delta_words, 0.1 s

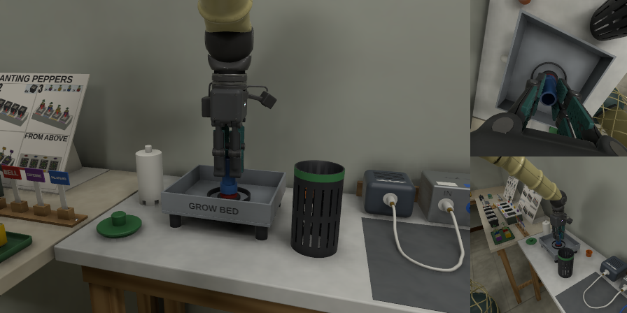R -11 195 637, -1 100 1, -17 1 -99, 23. Camera 1099, 0 27 96, 100 0 0

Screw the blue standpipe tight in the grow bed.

R left 2 tipnear 1 cw 27 close 11
